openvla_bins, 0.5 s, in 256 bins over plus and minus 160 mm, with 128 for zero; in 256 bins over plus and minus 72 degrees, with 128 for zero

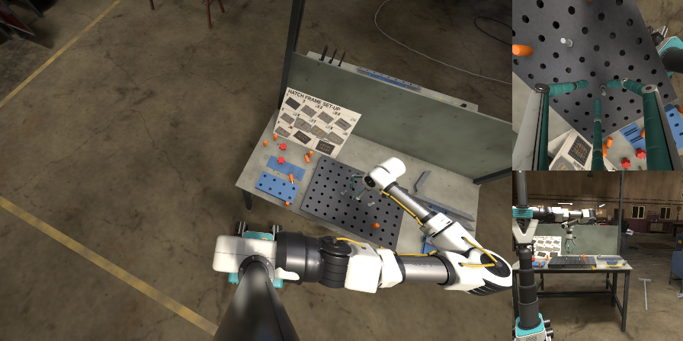R 509 109 1042, 0 39 92, -100 -2 0, 40, tips 0 -27 199, 23 13 199, -22 13 199. Base. Camera 1970, -1 -36 -93

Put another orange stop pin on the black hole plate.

79 60 152 129 126 123 60 128 125 129 132 131 129 124 131 129 128 128 128
